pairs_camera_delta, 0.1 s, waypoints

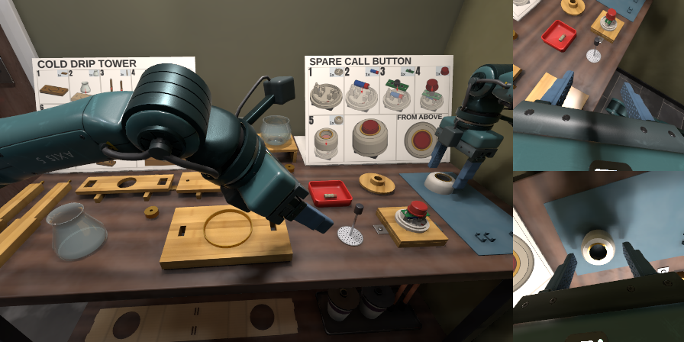R 452 4 565, 0 83 56, 4 56 -83, 76. L 65 42 328, 65 43 62, 39 52 -76, 78. Base. Camera 365, 0 -83 -56

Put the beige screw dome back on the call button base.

R: position x=+0 y=+3 z=+2 rotation rx=+0.0 ry=-0.2 rz=-0.1 grip=-1 | L: position x=+0 y=+0 z=+0 | base forward=+0 left=+0 turn_left=+0.0
